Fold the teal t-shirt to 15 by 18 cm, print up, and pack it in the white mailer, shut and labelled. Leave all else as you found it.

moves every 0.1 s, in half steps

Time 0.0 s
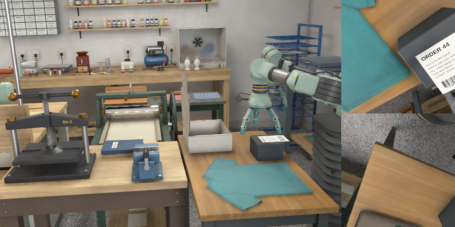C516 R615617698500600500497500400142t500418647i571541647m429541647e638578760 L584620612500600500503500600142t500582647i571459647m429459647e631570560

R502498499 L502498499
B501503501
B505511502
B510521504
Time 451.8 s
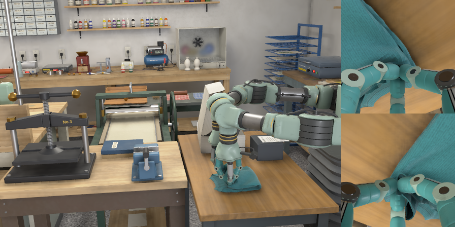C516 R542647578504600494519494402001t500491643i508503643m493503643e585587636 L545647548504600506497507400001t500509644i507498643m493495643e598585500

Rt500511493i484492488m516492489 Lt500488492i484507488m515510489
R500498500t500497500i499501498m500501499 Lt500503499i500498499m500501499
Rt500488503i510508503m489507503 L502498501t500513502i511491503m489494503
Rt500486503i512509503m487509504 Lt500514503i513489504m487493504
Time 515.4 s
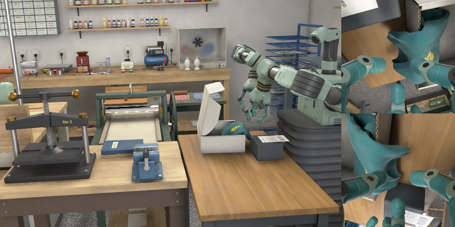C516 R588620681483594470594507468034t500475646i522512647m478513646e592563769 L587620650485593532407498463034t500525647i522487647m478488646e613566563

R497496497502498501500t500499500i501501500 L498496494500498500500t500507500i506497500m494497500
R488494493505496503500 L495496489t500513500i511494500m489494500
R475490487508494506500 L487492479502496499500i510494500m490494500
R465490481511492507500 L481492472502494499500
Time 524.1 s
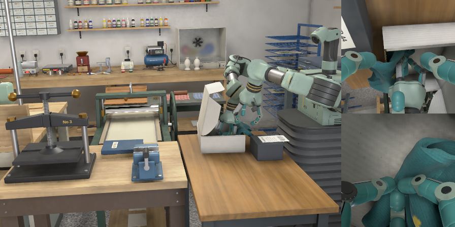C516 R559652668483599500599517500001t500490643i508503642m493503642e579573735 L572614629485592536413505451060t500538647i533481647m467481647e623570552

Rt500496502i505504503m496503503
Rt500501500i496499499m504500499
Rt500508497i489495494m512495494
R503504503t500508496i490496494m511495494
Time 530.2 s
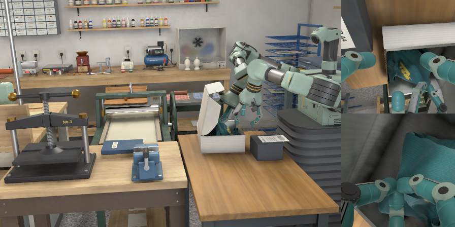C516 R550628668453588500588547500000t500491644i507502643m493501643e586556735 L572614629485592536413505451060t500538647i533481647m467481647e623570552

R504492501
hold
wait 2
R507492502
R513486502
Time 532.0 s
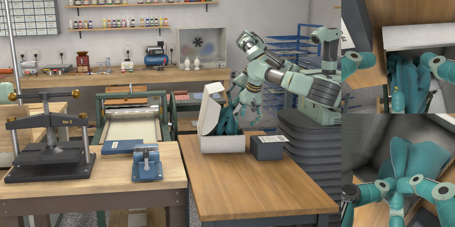C516 R566607668455589501589545500000t500491644i507502643m493501643e595542737 L572614629485592536413505451060t500538647i533481647m467481647e623570552

R520470502
R513476502
hold
R505492503
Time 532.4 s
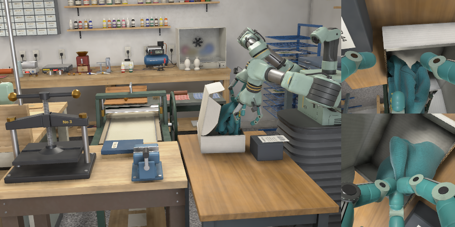C516 R568603668455589500589545499000t500491644i507502643m493501643e597540737 L572614629485592536413505451060t500538647i533481647m467481647e623570552

hold
hold
hold
hold
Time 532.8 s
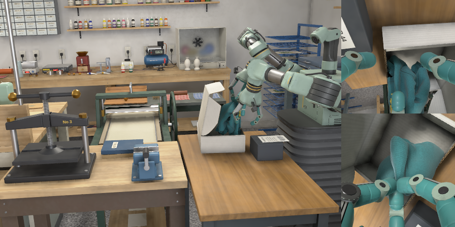C516 R569603668455590500590545499000t500491644i507502643m493501643e597540737 L572614629485592536413505451060t500538647i533481647m467481647e623570552

hold
hold
hold
hold
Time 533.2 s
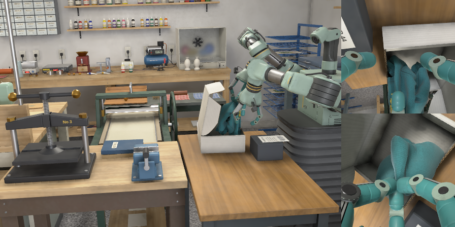C516 R569603668455590500590545499000t500491644i507502643m493501643e597540737 L572614629485592536413505451060t500538647i533481647m467481647e623570552

hold
hold
R507486502
R511472501
R519452501499498498500e523486501
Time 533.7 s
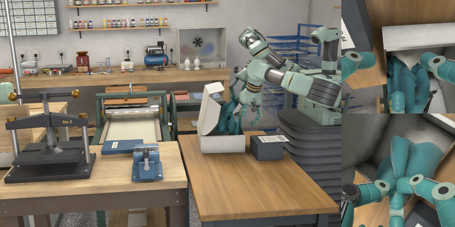C516 R569602668455590500590545499000t500491644i507502643m493501643e598539737 L572615629485592536413505451060t500538647i533481647m467481647e623570552

R527440500
R532436501
R534434500499500498500
R535442500
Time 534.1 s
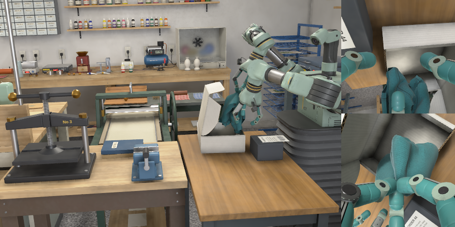C516 R574592668456590500590544500000t500491644i507502643m493501643e603534738 L572614629485592536413505451060t500538647i533481647m467481647e623571553

R536452502501500496500
R538460501
R539464503501500496500
R540470502
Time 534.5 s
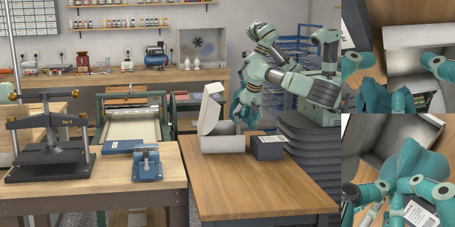C516 R580584668458591500591542500000t500491644i507502643m493501643e608530738 L572614629485592536413505451060t500538647i533481647m467481647e623571553

R542476502499500496500
R547488503499500496500
R551496501500500494500
R552502501500500494500
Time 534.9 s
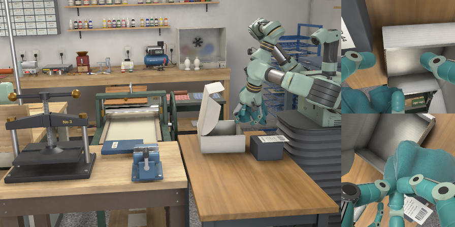C516 R587582668461592500592539500000t500491644i507502643m493501643e610528738 L572614629485592536413505451060t500538647i533481647m467481647e623571553

R552506501500500494500
R544506501
R536504502499500496500
R521502502
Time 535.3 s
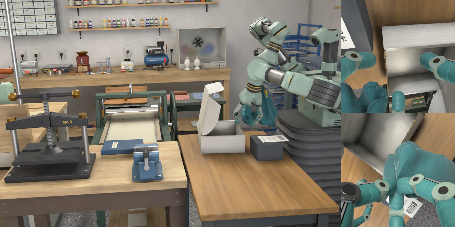C516 R595583668463593500593537500000t500491644i507502643m493501643e611527737 L572614629485592536413505451060t500538647i533481647m467481647e623571553

R511500503
hold
hold
hold
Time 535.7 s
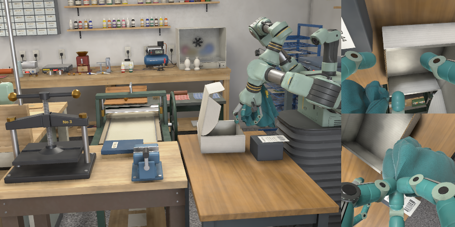C516 R596583668464593500593536500000t500491644i507502643m493501643e611527738 L572614629485592536413505451060t500538647i533481647m467481647e623571553

hold
hold
hold
hold
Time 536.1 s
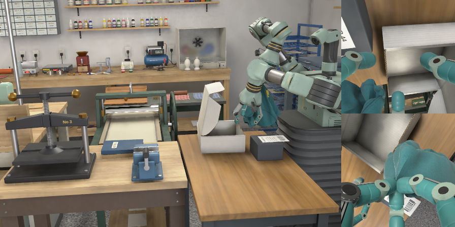C516 R596583668464593500593536500000t500491644i507502643m493501643e611527738 L572614629485592536413505451060t500538647i533481647m467481647e623571553

hold
hold
hold
hold
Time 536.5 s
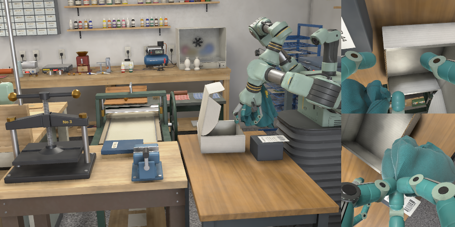C516 R596583668464593500593536500000t500491644i507502643m493501643e611527738 L572614629485592536413505451060t500538647i533481647m467481647e623571553

hold
hold
hold
hold
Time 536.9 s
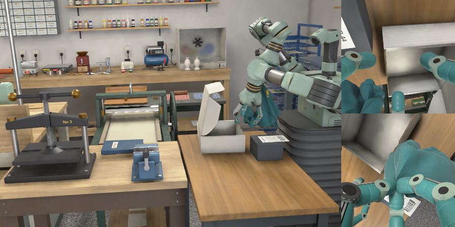C516 R596583668464593500593536500000t500491644i507502643m493501643e611527738 L572614629485592536413505451060t500538647i533481647m467481647e623571553

hold
hold
hold
hold
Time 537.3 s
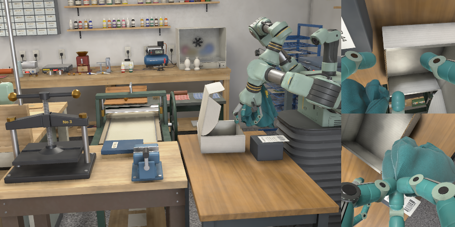C516 R596583668464593500593536500000t500491644i507502643m493501643e611527738 L572614629485592536413505451060t500538647i533481647m467481647e623571553

hold
hold
hold
hold
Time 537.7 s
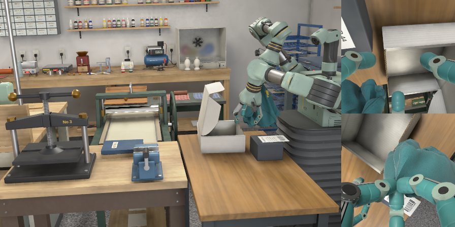C516 R596583668464593500593536500000t500491644i507502643m493501643e611527738 L572614629485592536413505451060t500538647i533481647m467481647e623571553

hold
hold
hold
hold
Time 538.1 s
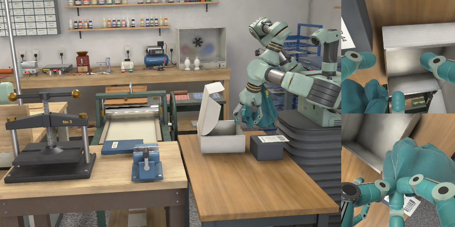C516 R596583668464593500593536500000t500491644i507502643m493501643e611527738 L572614629485592536413505451060t500538647i533481647m467481647e623571553

hold
hold
hold
hold
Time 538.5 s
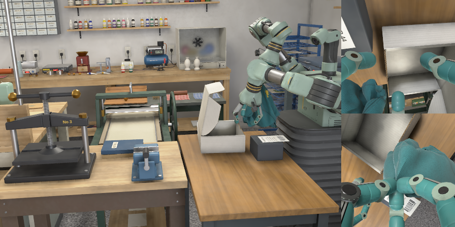C516 R596583668464593500593536500000t500491644i507502643m493501643e611527738 L572614629485592536413505451060t500538647i533481647m467481647e623571553

hold
hold
hold
hold
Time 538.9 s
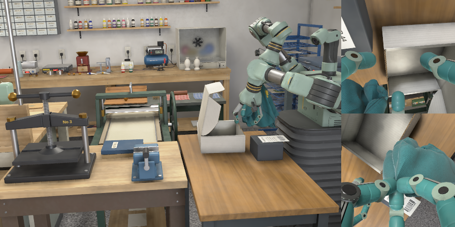C516 R596583668464593500593536500000t500491644i507502643m493501643e611527738 L572614629485592536413505451060t500538647i533481647m467481647e623571553

hold
hold
hold
R495490504
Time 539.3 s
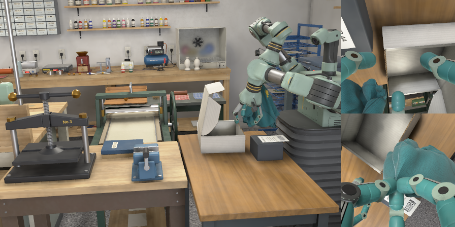C516 R596583668464593500593536500000t500491644i507502643m493501643e611527738 L572614629485592536413505451060t500538647i533481647m467481647e623571553

R486480502
R472466504
R461456503500500500500
R455450503
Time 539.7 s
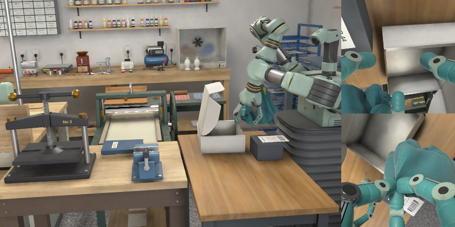C516 R592579668464593500593536500000t500491644i507502643m493502643e612527738 L572614629485592536413505451060t500538647i533481647m467481647e623571553

R453450504
R461458503
R472468504
R486480502
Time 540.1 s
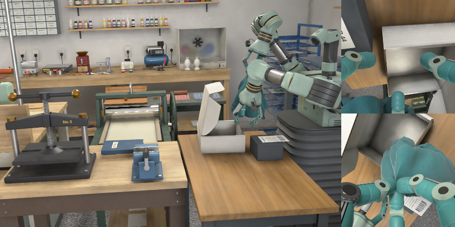C516 R584572668464593500593536500000t500491644i507502643m493502643e613525737 L572614629485592536413505451060t500538647i533481647m467481647e623571553

hold
R501496502
hold
hold
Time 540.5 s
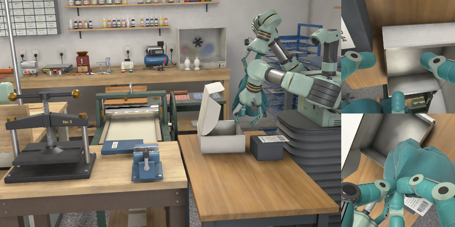C516 R583571668464593500593536500000t500491644i507502643m493502643e614525737 L572614629485592536413505451060t500538647i533481647m467481647e623571553

hold
B500501500
B500506500
B500514500
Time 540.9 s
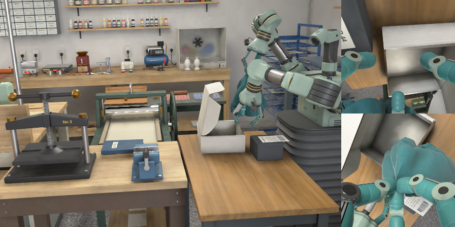C516 R583571667464593500593536500000t500491644i507502643m493502643e614525736 L572614628485592535413505451060t500538647i533481647m467481647e623571552

B501524500
B501534499
B501542499
L502500493 B501549499
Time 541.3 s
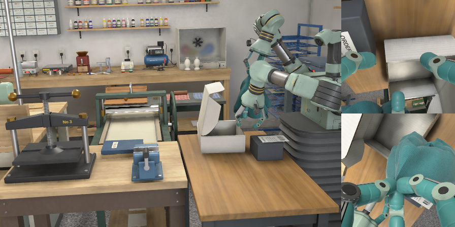C516 R584571655464593500593536500000t500491644i507502643m493502643e615525723 L572614616485592535413505451060t500538647i533481647m467481647e624571539

B501555500
B501560499
B501564499
B502567499
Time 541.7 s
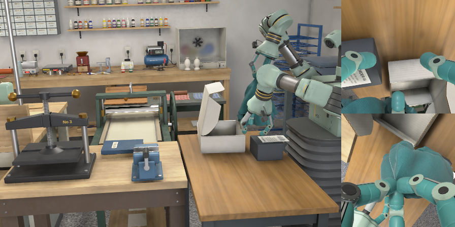C516 R586571631464593500593536500000t500491644i507502643m493502643e616525700 L574615592485592536413505451060t500538647i533481647m467481647e625571515

B502568499
B501567499
B501565499
B501562499
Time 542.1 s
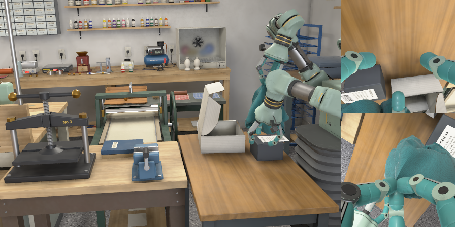C516 R587571603464593501593536500000t500491644i507502643m493502643e618525672 L575615564485592536413505451060t500538647i533481647m467481647e626571488

B501558499
B501552500
B501545500
B501537500
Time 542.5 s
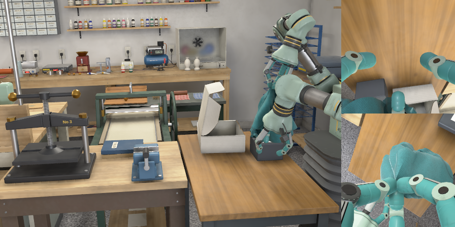C516 R589571581464593501593536500000t500491644i507502643m493502643e619525651 L577615542485592536413505452060t500538647i533481647m467481647e627571466

B501528499
B501519500
B500509500
hold
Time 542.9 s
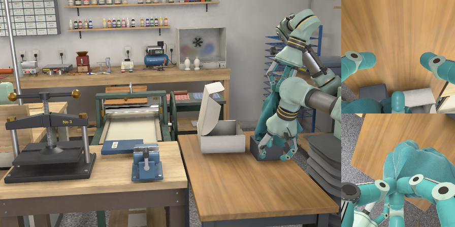C516 R589571572464593501593536499000t500491644i507502643m493502643e620525642 L577615534485592536413505452060t500538647i533481647m467481647e627570458

hold
hold
hold
hold
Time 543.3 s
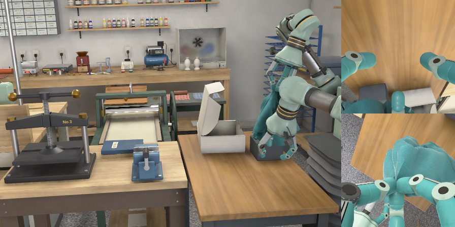C516 R589571573464593500593536499000t500491644i507502643m493502643e620525642 L577614535485592536413505452060t500538647i533481647m467481647e627571458

hold
hold
hold
hold
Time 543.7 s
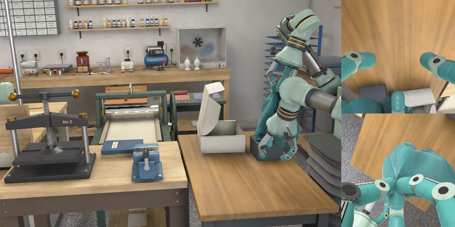C516 R589571573464593500593536499000t500491644i507502643m493502643e620525642 L577615534485592536413505452060t500538647i533481647m467481647e627571458

hold
hold
hold
hold
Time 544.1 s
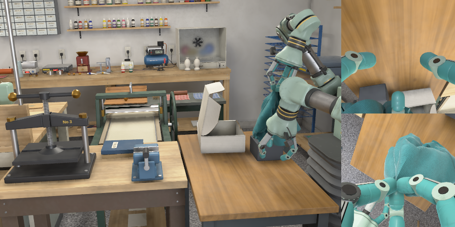C516 R589571573464593500593536499000t500491644i507502643m493502643e620525642 L577615534485592536413505452060t500538647i533481647m467481647e627571458

hold
hold
R501506504 Lt500498500i499501500m501501500
R499518502498500499500 L504496501i497502499m503502499
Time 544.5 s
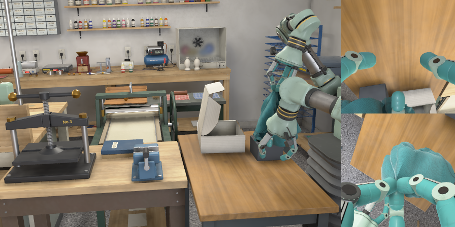C516 R589571573464593500593536499000t500491644i507502643m493502643e620525642 L577615534485592536413505452059t500537647i533481647m467481647e627571458

R494538502 L508496498498498499500t500489497i486508496m514508496
R489556503497498497500 L509494495495498497500t500498500i498501500m502501500
R484572503496498495500 L510494493495496497500t500489497i488507496m512507496
R482584503496498493500 L510492493495496497500t500502502i504498502m496498502
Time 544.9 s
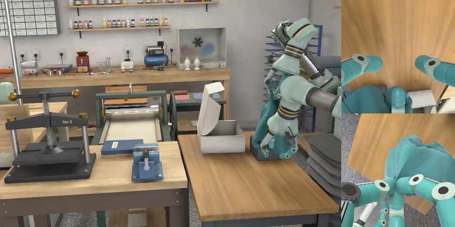C516 R587580573466594499594534500000t500491644i507502643m493502643e615530643 L578614533486593534413505451042t500530645i525486645m475486645e628570458

R480592502494498493500 L514492490494494495500
R480594502494498495500 L514490490493496496500
R478590503494498495500 L515490489493496496500t500502500
R478582503497498497500 L514490490493496496500
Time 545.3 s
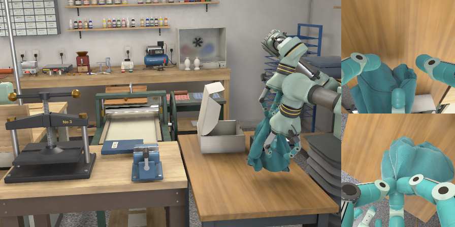C516 R583596573469595496595531500000t500491644i507502643m493502643e605539645 L580613531487594530415505448049t500532647i528484647m472484646e629568457

R475574501497498497500 L514492490493494496500
R473568500499498496500 L514492490493494496500
R468564499 L512494492494496495500
R463560501 L510494493495496497500
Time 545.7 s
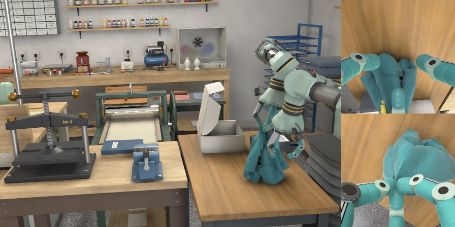C516 R578609572471596495596529500000t500491644i507502643m493502643e599547645 L582612529489596526417505445050t500533647i528484647m471484647e630566458

R460558500499500498500 L509494495497498497500
R458558500499500496500
R460558500501500496500 L504496501498500499500
R458560500501500496500
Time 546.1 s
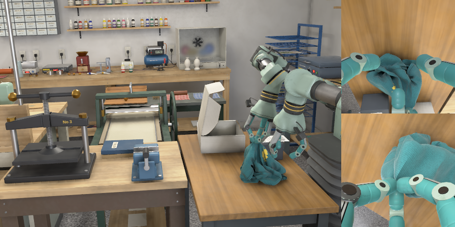C516 R571620572474596495596526500000t500491644i507502643m493502643e594554644 L583612528490596525417506444050t500533647i528484647m471484647e630566458

R456558501501500496500
R456558501500500494500
R456554499
R458552498501500496500
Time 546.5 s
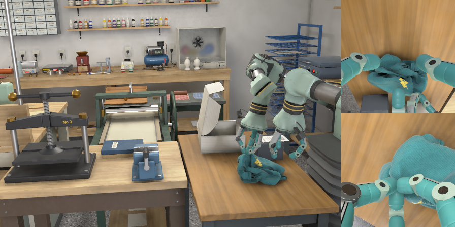C516 R563630571477597495597523501000t500491644i507502643m493501643e590562642 L583612528490597524417505444050t500533647i528484647m471484647e630565458

R456548499499500496500
R456544499500500494500
R456540501
R458536500501500496500
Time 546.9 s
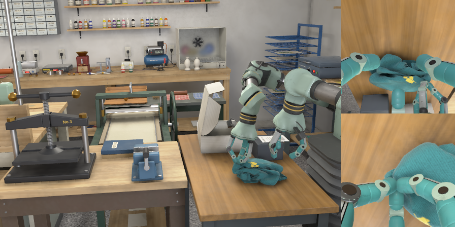C516 R555638571481598496598519501000t500491644i507502643m493501643e587569640 L583612528490597524417505444050t500533647i528484647m471484647e630565458

R466528500499500496500
R475522501
hold
hold
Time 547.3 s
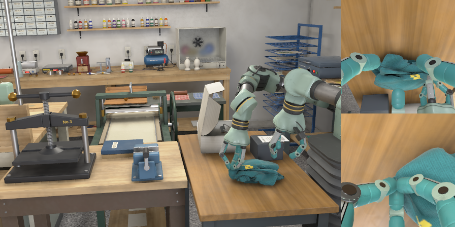C516 R550643570483598496598517501000t500491644i507502643m493501643e586573638 L583612528490597524417505444050t500533647i528484647m471484647e630565458

R501498502
hold
hold
L502498501
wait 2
Rt500515491i480491486m520491486
Rt500505497i492498496m508498496
Rt500495502i504505503m495505503
Rt500492503i508507504m491507504
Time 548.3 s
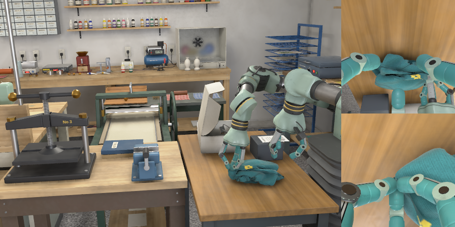C516 R550643570482598495598518501002t500490644i508503643m492502644e586573638 L583612528490597524417505444050t500533647i528484647m471484647e630566458

Rt500491503i508508504m491508504
Rt500495501i506504502m494505502
Rt500499500i502501500m498502500
Rt500499500i501500500m499500500
Rt500498500i502501500m498501500
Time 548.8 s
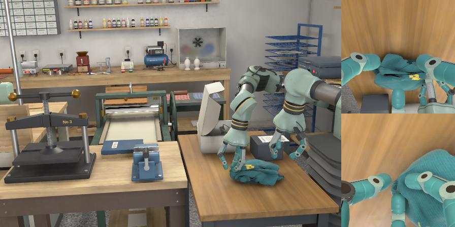C516 R550643570482598495598518501021t500481647i516509647m484509647e586573638 L583612528490597524417505444050t500533647i528484647m471484647e630566458

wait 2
Rt500499500
R502496501t500496500i503502500m497502500
R502492501t500499500i501500500m499501500
R502486501t500495500i504502500m496502500
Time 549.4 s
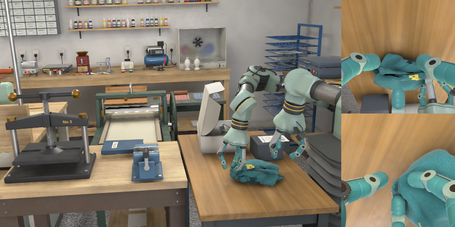C516 R550643570482598495598518501028t500478647i519511647m481511647e586573638 L583612528490597524417505444050t500533647i528484647m471484647e630565458

R502478501t500499500i501501500m499501500
R506466505t500492500i507504500m493504500
R509452508498504499500
R515436516495506497500
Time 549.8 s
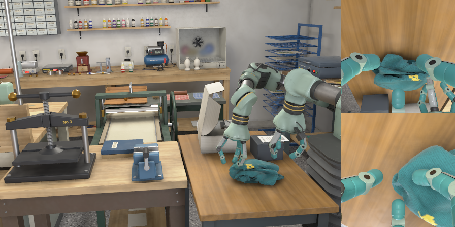C516 R550637571483598495598517500042t500470647i525514647m475515647e587570638 L583612528490597524417505444050t500533647i528484647m471484647e630565458

R520424523491510497500
R526420530490512495500
R529424533488514493500t500499500i501501500m499501500
R534434538489516493500t500498500i502501500m498501500
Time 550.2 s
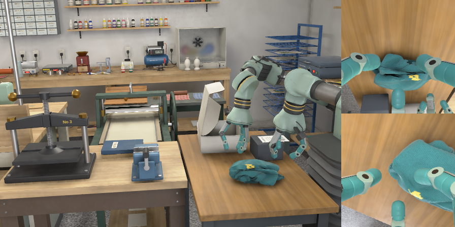C516 R554624575485598490599514491046t500469647i527515647m473516647e590564645 L583612528490597524417505444050t500533647i528484647m471484647e630565458

R541444544489516493500t500498500i502501500
R548452554491518492500
R556456567489520491500
R562458575489524491500
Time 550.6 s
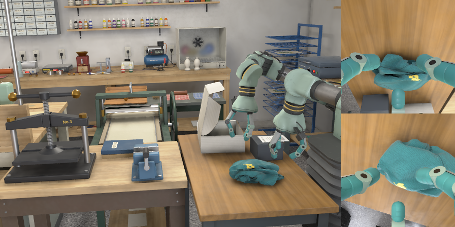C516 R562616584488598486598509480049t500467647i528516647m472516647e594560657 L583612528490597524417505444050t500533647i528484647m471484647e630566458

R569460584488524489500
R570464585491524490500
R569466584491522490500
R563472577491520490500
